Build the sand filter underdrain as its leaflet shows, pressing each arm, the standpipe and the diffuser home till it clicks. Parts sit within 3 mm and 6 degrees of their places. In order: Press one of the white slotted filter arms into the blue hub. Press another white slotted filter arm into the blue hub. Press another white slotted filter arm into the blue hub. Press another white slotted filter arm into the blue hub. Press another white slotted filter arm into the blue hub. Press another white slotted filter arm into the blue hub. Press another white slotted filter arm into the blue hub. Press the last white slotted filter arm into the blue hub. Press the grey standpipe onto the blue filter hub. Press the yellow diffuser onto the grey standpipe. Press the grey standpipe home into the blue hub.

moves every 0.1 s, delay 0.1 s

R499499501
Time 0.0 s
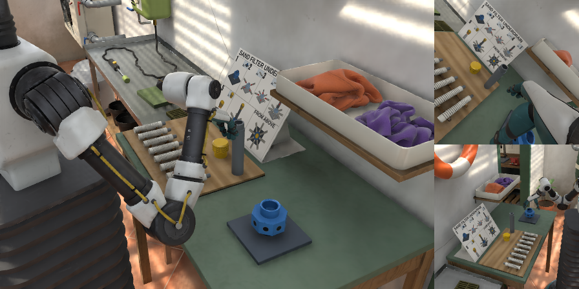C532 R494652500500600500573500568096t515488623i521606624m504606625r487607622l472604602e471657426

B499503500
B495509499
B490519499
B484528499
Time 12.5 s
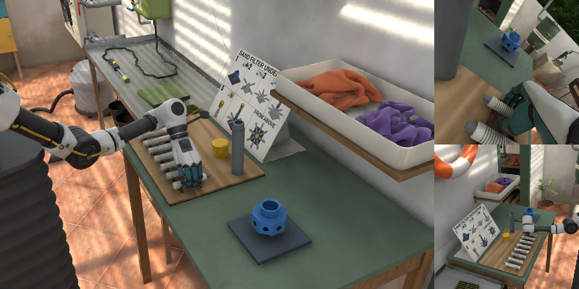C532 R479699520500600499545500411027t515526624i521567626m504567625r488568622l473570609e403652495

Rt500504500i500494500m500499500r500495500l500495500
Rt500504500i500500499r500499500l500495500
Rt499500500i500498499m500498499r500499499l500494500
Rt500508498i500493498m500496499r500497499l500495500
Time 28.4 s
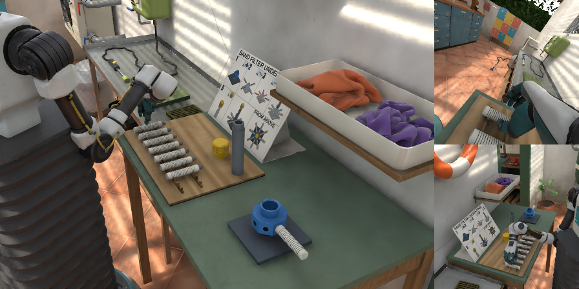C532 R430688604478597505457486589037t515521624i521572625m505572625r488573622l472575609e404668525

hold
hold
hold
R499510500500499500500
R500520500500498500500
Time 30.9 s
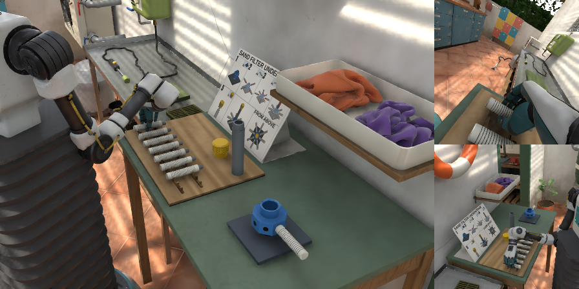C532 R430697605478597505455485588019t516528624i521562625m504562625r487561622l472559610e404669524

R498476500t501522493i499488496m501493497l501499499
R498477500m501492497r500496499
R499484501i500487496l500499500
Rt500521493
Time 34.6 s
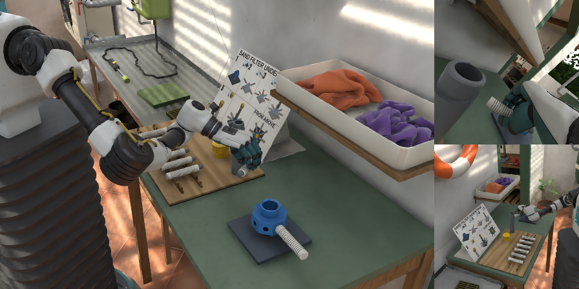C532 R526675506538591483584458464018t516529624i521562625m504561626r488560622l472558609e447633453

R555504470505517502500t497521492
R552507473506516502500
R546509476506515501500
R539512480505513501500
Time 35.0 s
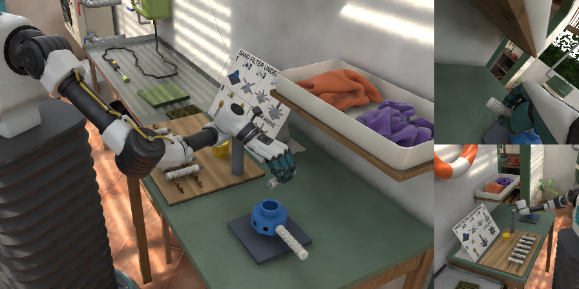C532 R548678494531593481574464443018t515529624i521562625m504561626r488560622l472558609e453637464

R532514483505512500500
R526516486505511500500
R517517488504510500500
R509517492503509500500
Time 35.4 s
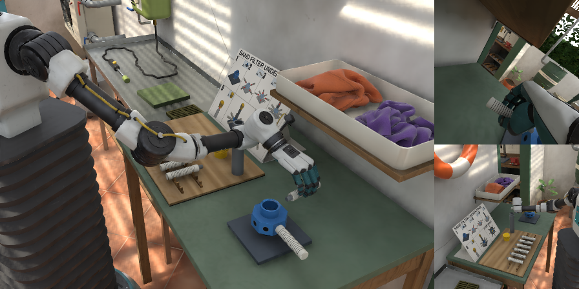C532 R563683486527595483563470428018t515528624i521562625m504561626r488560622l472558609e457640482

R501516495502506500500
R496514497501504500500
R494509498
hold
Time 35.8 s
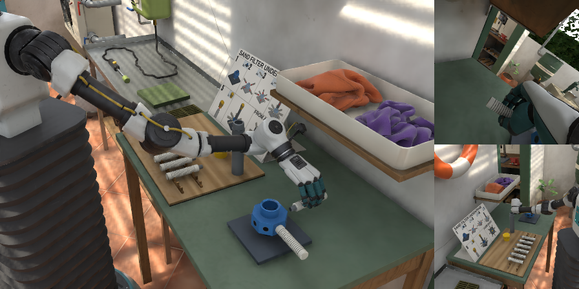C532 R565690483525595484556472422018t515529624i521562625m504561626r488560622l472558609e460640492

hold
hold
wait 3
R497497500
Rt498522493i500490497r501495498
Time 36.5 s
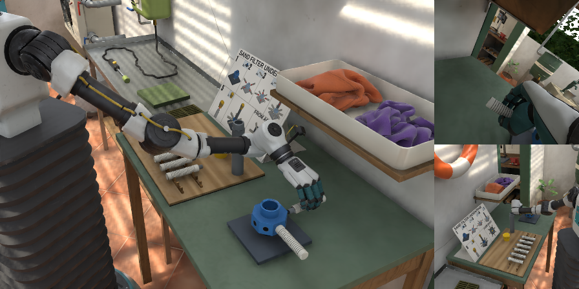C532 R565692483525595484555472421018t515529624i521562625m504561626r488560622l472558609e459641492

hold
R498497499
hold
hold
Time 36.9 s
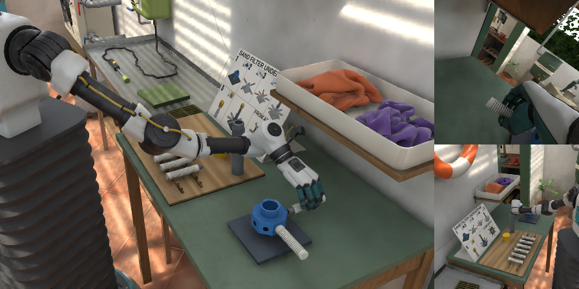C532 R564691483525595484555472421018t515528624i521562625m504561625r488559622l472558609e459641492

R494497498501503499500
R491497497501505498500
R491497497
R494497499
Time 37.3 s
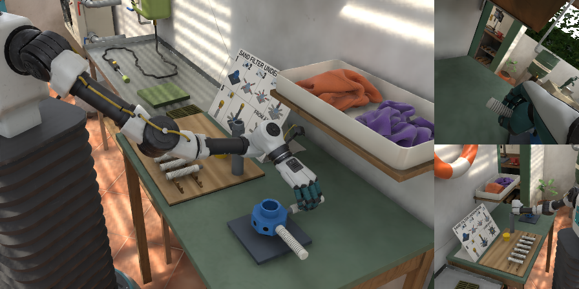C532 R563691482526595484551472419018t515528624i521562625m504561625r488559622l472558609e459641490

R495497499
R495498498
R495498498
R495498499
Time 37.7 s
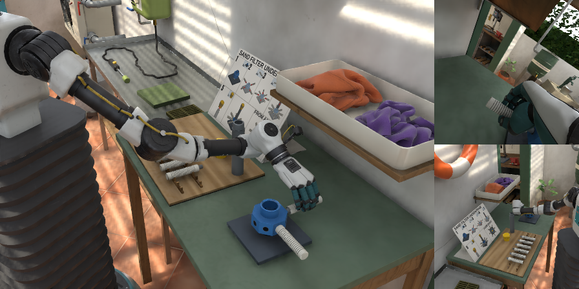C532 R561691481526595484551472419018t515528624i521562625m504561625r488559622l472558609e458642488

R495498499
R495498499
hold
Rt499522493r500496498
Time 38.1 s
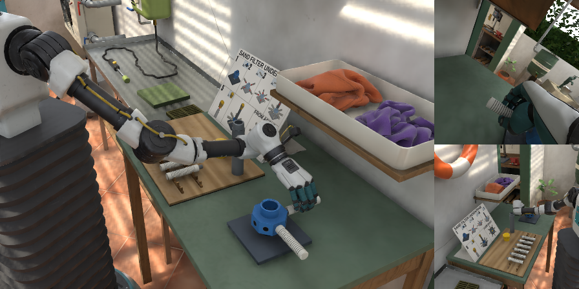C532 R560691481526595484551472419018t515528624i521562625m504561626r488560622l472558609e457642485

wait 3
R496497498
R493497497
R492498496
R493498496
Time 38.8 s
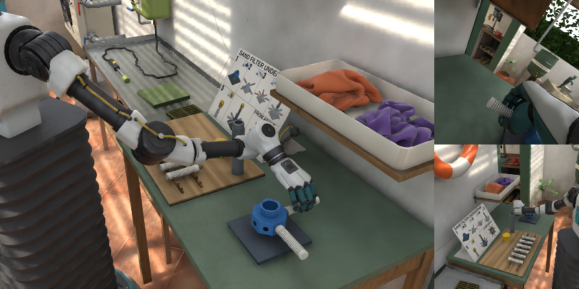C532 R559691481526595484551472419018t515528624i521562625m504561626r488560622l472558609e456642483

R492498496
R492498497
hold
hold
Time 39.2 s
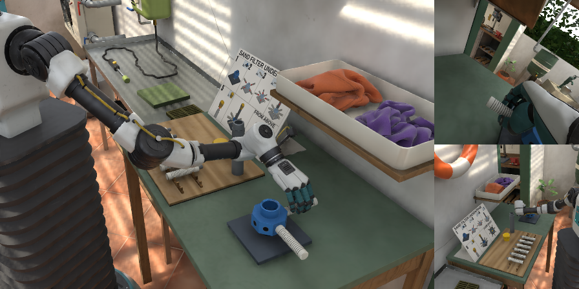C532 R557691479527595484552472419018t516529624i521562625m504561626r488560622l472558609e455642479

R497498500
R500498501
hold
R499498501
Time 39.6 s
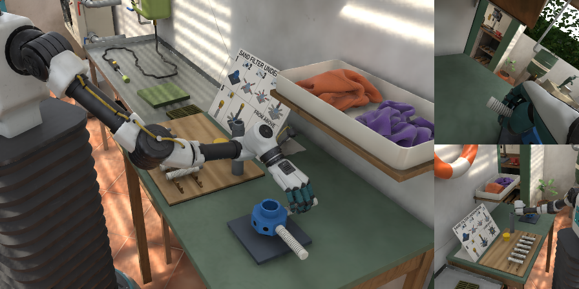C532 R558691479526595484551472419018t516529624i521562625m504561626r488560622l472558609e455642480

hold
Ri499489496m500492496r500497499
hold
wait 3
R499498501
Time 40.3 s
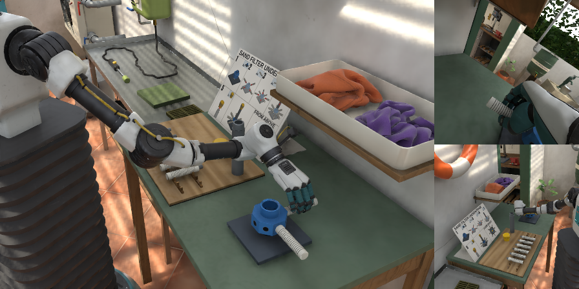C532 R558691479526595484551472419018t515529624i521562625m503561625r487560622l472558609e455642481

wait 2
Rt499516495i500492497m501494497
Rt500506499i500497499m500498499r500499500
Rt500499500i500501500m500501500r500501500l500501500
Rt500497500i500503500m500503500r500503500l500503500
Rt500495500i500505500m500505500r500504499l500506500
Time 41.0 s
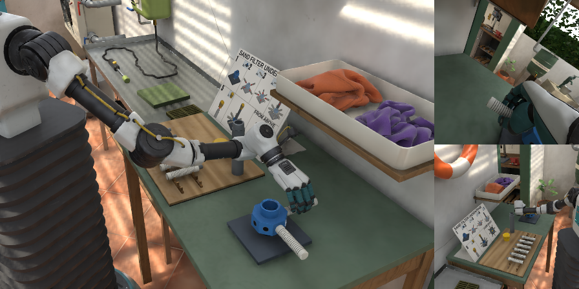C532 R558691479526595484551472419019t515528624i521563625m504561625r487560622l472558609e456642481

Rt500492500i500510500m500509499r500510499l500512500
Rt500495500i500508500m500509500r500510500
Ri500504500l501509500
Rl501506500
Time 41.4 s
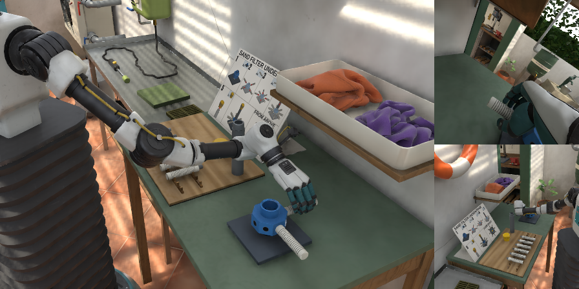C532 R558691480526595484551472419036t515521624i521572625m503570625r487570621l472569609e456642481

Rl500504500
R498495501t500501500
R496483504500499500500
R491470509500497499500
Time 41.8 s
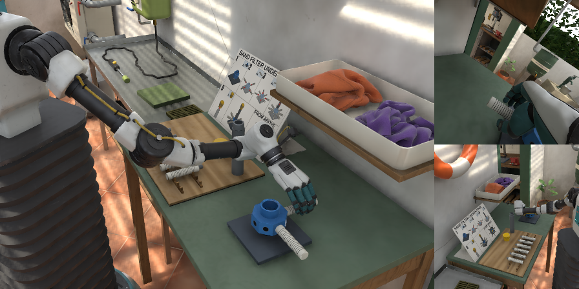C532 R558691480526595484551472419037t515521624i521572625m504573625r487573622l472574609e456642481

R482468515499493499500
R472475521498488500500m500499500
R462484526497485500500
R456488530496484500500
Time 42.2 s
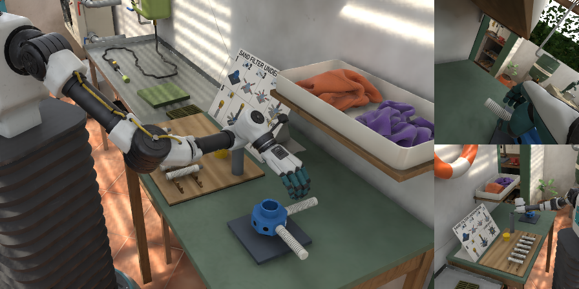C532 R552681485529595485558470424036t515522624i521572625m504573625r487573622l472575609e454637468

R450492534495483500500
R447493538495482500500
R445495539496481499500
R445496539496480499500
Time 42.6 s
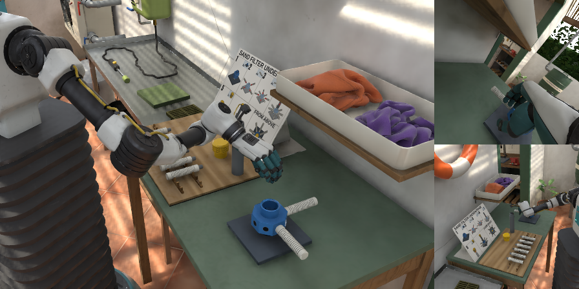C532 R533677499533593486574465442036t515522624i521572625m504572625r487573622l472575609e451630455

R445496540496478499500
R447495541496476499500
R449495543496474499500
R452495544497472499500
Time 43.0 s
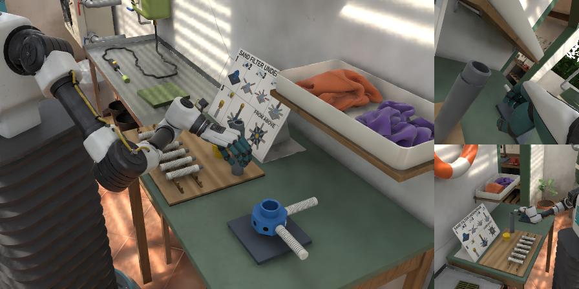C532 R512675514538592491586461469036t515522624i521572625m504572625r487573622l472575609e440640453

R458495544497472499500
R463495544498471499500
R467495544498471500500
R470495545499470500500
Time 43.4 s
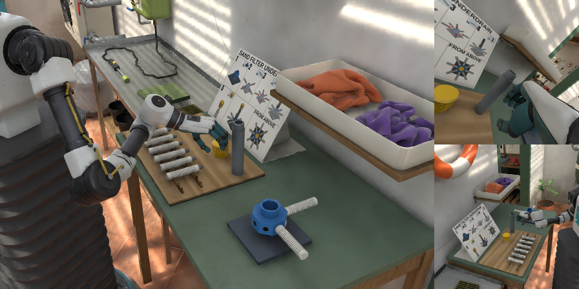C532 R495674532541591502591459505036t515522624i521572625m504572625r487573622l472575609e422655457

R475496545499470501500
R478497545499470501500
R480497546498470502500
R481497546498471502500
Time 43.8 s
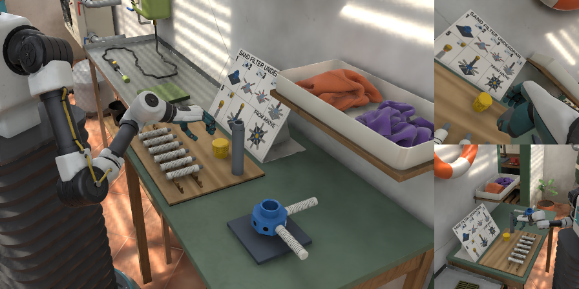C532 R485672549536592515582461542036t515522624i521572625m504572625r487573622l472575609e414661462

R483498546499471502500
R484499545499471502500
R485500544498471502500
R485500544498470502500
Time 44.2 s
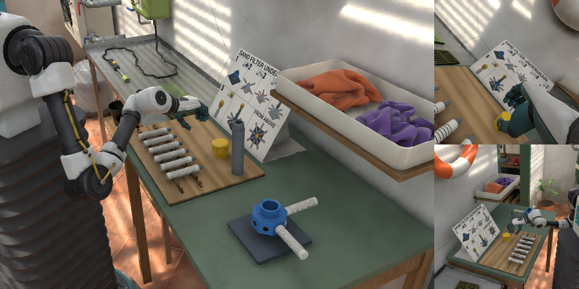C532 R478672567526593525560464572036t515522624i521572625m504572625r487573622l472575609e415665473

R485500544498470502500
R485499542498471502500
R484500541498471502500
R483501540498471502500
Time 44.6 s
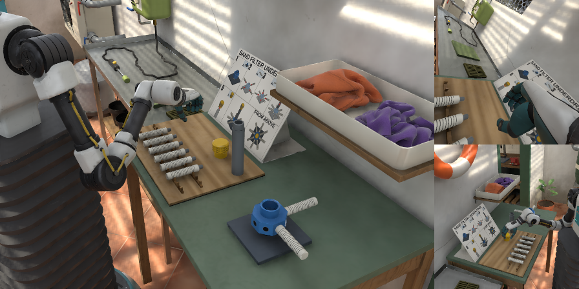C532 R471673584512595529527468591036t515522624i521572625m504572625r487573622l472575609e422667486

R481502538498471501500
R479503536498471501500
R476504534498470500500
R474505531498470500500
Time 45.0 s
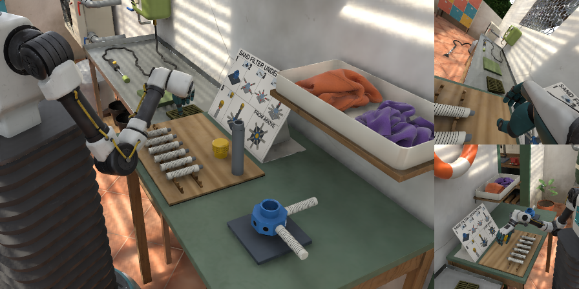C532 R464675599499596528489472595036t515522624i521572625m504572625r487573622l472575609e426666505

R473507527499471500500
R474510522499472500500
R479514515499474500500
R484516509500477500500
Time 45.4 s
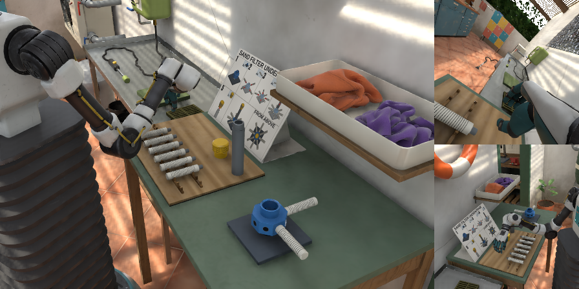C532 R454678610489597523452474584036t515522624i521572625m504572625r487573622l472575609e426663523

R490511504500486500500
hold
hold
hold
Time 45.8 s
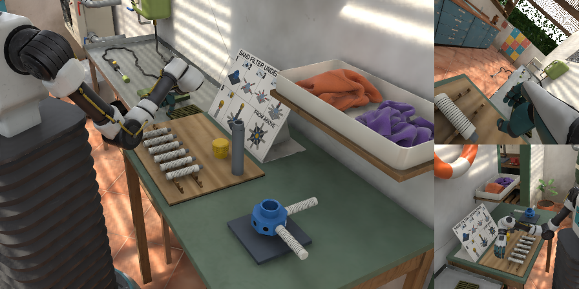C532 R449683613484597520435475571036t515522624i521572625m504572625r487573622l472575609e426661529

hold
R499499500
R500500499
hold
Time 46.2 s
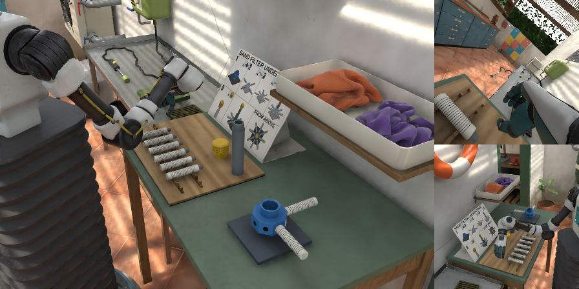C532 R449683613484597520435475572036t515522624i521572625m504572625r487573622l472575609e426661529

hold
hold
B500501499
B495505493
B487513481
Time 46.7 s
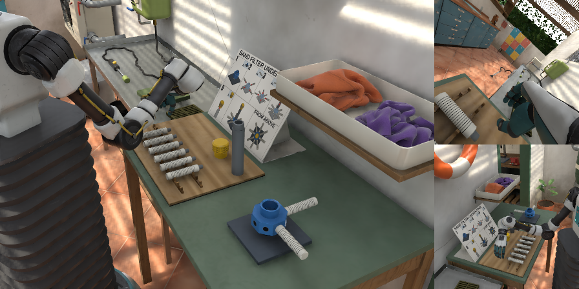C532 R450684613484597520435475572036t515522624i521572625m504572625r487573622l472575609e426661529

B479523467
B472532455
B468537448
B466539446
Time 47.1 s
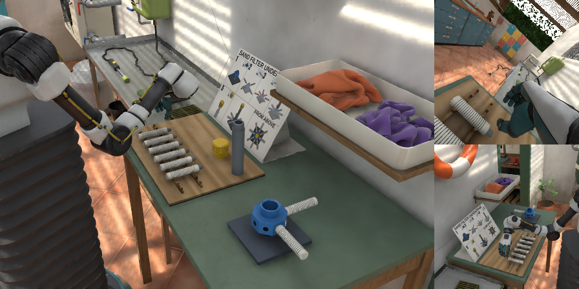C532 R446684603486597521441475577036t515522624i521572625m504572625r487573622l472575609e414661521

B468537449
B471532455
R504501501500500500500 B477525463
B486516477
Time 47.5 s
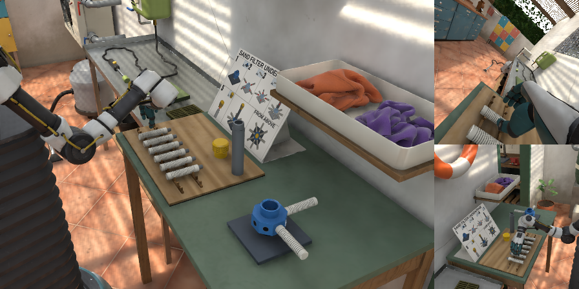C532 R435683586489597523453475585036t515522624i521572625m504572625r487573622l472575609e394661510

hold
hold
hold
hold
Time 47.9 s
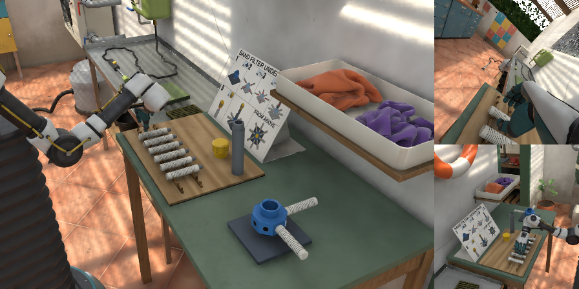C532 R433683582490597523457475586036t515522624i521572625m504572625r487573622l472575609e388661508

hold
hold
R502499513495500498500
R509501525491499497500
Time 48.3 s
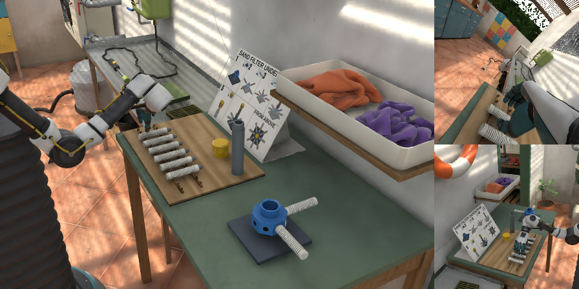C532 R433683582490597523456475586036t515522624i521572625m504572625r487573622l472575609e388661508

R508506527492499497500
R504513516495499498500
R500511506
R499502501499500499500
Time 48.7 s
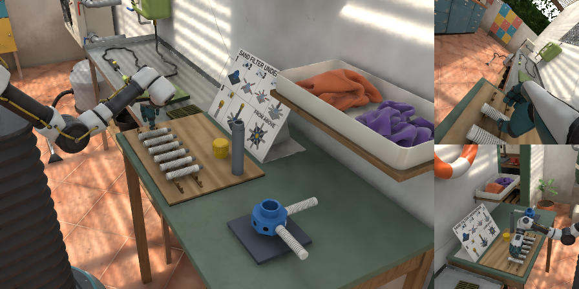C532 R436687590493599514455485588036t515522624i521572625m504572625r487573622l472575609e389656520

hold
hold
hold
hold
